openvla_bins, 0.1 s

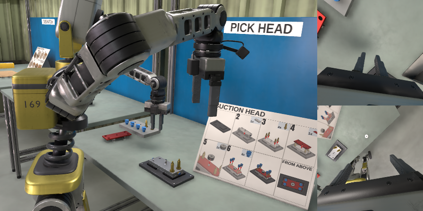R 113 -3 710, -3 96 27, 19 27 -94, 110. L -9 100 1313, -3 96 27, 92 14 -37, 28. Base. Camera 563, 3 -96 -27

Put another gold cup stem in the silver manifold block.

128 128 128 128 128 128 255 124 123 145 128 129 128 64 128 128 128
